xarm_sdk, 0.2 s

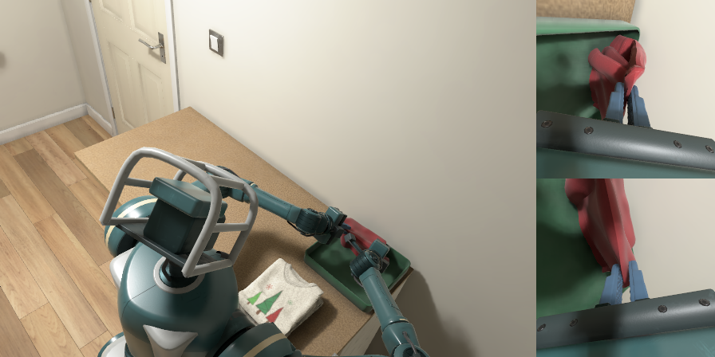R 643 -127 111, 79 19 -58, 59 4 81, 11. L 632 3 114, 80 -16 -58, 59 5 80, 8. Base. Camera -179 -425 1097, 52 52 -67, 76 -65 9
right.set_servo_cartesian([643.1, -127.0, 110.9, 125.8, -4.5, 100.2])
right.set_gripper_position(87)
left.set_servo_cartesian([631.9, 3.0, 113.9, 125.9, 7.6, 84.5])
left.set_gripper_position(59)
base.move(0.0, 0.0, 0.0)

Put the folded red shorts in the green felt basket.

right.set_servo_cartesian([627.0, -129.2, 115.9, 129.5, -4.9, 99.9])
right.set_gripper_position(49)
left.set_servo_cartesian([615.8, 2.8, 119.3, 129.2, 8.1, 84.9])
left.set_gripper_position(0)
base.move(0.0, 0.2, 0.0)
